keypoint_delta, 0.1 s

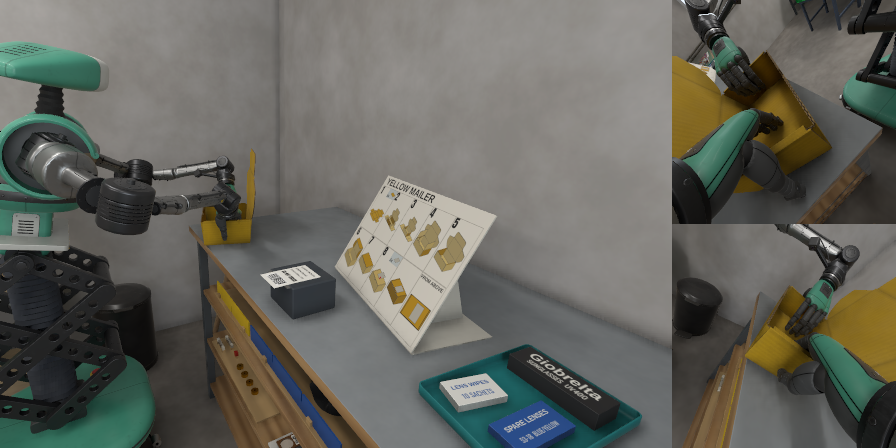R -343 418 1167, -3 98 20, -27 -20 94, 5, tips 16 50 121, 21 70 125, 5 71 124, -12 71 121, -28 77 108. L -401 426 1369, 1 100 1, -26 -1 97, 96, tips 15 8 123, 21 -106 124, 4 -106 125, -13 -107 122, -28 -103 103. Base. Camera 1224, 1 29 96, 100 -4 0

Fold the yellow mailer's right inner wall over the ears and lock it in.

R502510501495499501498502492t502512495i500496499m500499500r500498499l501497500 L502510499497497497490505519t501499500i500500500m500509502r500500500l500499499 B500500500
